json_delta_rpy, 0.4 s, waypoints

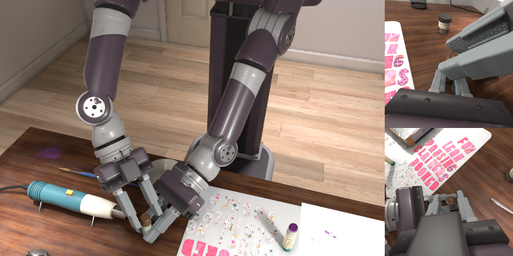R 679 -39 80, 38 54 -75, 82 -57 0, 37. L 682 -40 28, 77 -44 -45, -50 -87 0, 17. Camera 1017 160 634, -72 -22 -66, -30 96 0

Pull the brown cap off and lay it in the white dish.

{"right": {"position": {"x": 0.3, "y": -0.2, "z": 3.1}, "grip": 0.01}, "left": {"position": {"x": 0.0, "y": 0.0, "z": 0.1}, "grip": 0.00}}
